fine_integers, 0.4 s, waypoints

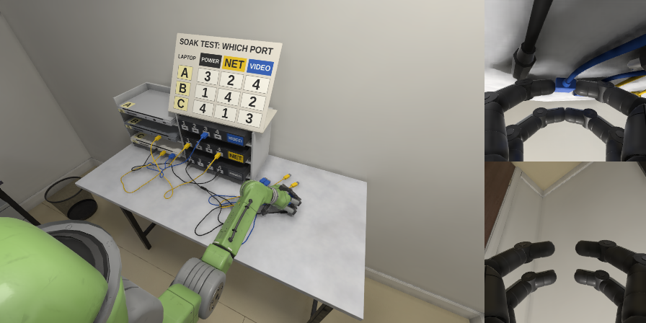R 510 -411 1102, 50 -35 -79, 57 82 0, 20, tips 18 -18 131, 18 18 130, -18 18 131, -18 -18 131. L 692 75 816, 64 -46 -62, 58 81 1, 18, tips 18 16 130, 18 -18 130, -18 -6 132, -18 6 132. Base. Head 25 41. Camera 109 35 1502, 68 32 -66, 42 -91 0
51018,-41055,110197,7487,23833,-2618,2039,1842,-1789,13068,1842,1849,13024,-1842,1766,13093,-1842,-1821,13059,69152,7521,81646,6930,21455,-3305,1753,1819,1583,12998,1842,-1771,12996,-1842,-559,13188,-1842,590,13162,0,0,0,4332,7215

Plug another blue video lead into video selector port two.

51015,-41056,110199,7490,23833,-2612,2083,1843,-1785,13068,1842,1864,13030,-1842,1757,13099,-1842,-1879,13047,69032,7547,83944,6929,21446,-3321,1,1812,830,12725,1842,-742,12582,-1842,620,12482,-1842,-572,12454,-6,0,-1,4332,7215
